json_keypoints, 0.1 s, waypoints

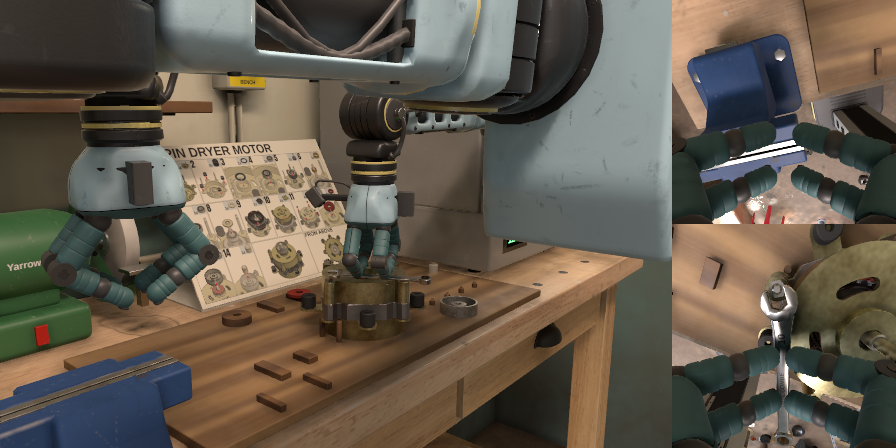R 353 -29 99, 0 0 -100, 46 -89 0, 3, tips 19 -10 110, 19 9 108, -19 8 108, -19 -9 110. L 304 339 163, 0 0 -100, -25 -97 0, 10, tips 19 13 109, 19 -13 109, -19 -13 109, -19 13 109. Base. Camera -135 573 318, 67 -72 -18, -74 -68 0
{"right": {"points": [352.5, -28.3, 218.8, 347.6, -18.5, 98.7, 358.0, -38.8, 98.8], "thumb": [18.6, -10.3, 109.9], "index": [18.6, 8.8, 108.1], "middle": [-18.6, 7.8, 107.9], "ring": [-18.6, -9.4, 109.7]}, "left": {"points": [303.6, 339.2, 283.2, 300.1, 324.3, 163.3, 307.6, 353.1, 163.2], "thumb": [18.5, 13.0, 108.8], "index": [18.6, -12.9, 109.4], "middle": [-18.6, -12.6, 109.0], "ring": [-18.6, 13.1, 109.2]}, "base": [0.0, 0.0, 0.000]}

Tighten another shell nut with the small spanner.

{"right": {"points": [345.0, -20.4, 218.4, 342.0, -10.7, 98.5, 347.6, -29.9, 98.4], "thumb": [18.6, -4.4, 104.8], "index": [18.6, 0.8, 103.3], "middle": [-18.6, -0.8, 101.0], "ring": [-18.6, 0.5, 100.9]}, "left": {"points": [304.4, 339.5, 283.0, 300.5, 324.2, 163.1, 307.8, 353.3, 162.9], "thumb": [18.5, 13.0, 108.9], "index": [18.6, -13.2, 109.8], "middle": [-18.6, -12.0, 108.4], "ring": [-18.6, 12.6, 108.9]}, "base": [0.2, -0.1, 0.000]}
